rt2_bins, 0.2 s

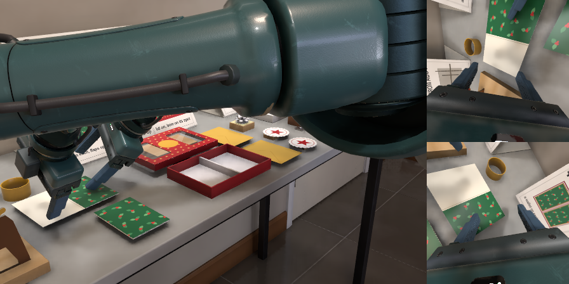R 611 155 48, 58 41 -71, 82 -29 50, 80. L 554 276 63, 57 0 -82, -82 1 -57, 80. Base. Camera -86 539 398, 64 -67 -37, -73 -69 -1

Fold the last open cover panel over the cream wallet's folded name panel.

0 128 128 128 128 128 128 70 127 129 120 128 128 133 70 128 128 128
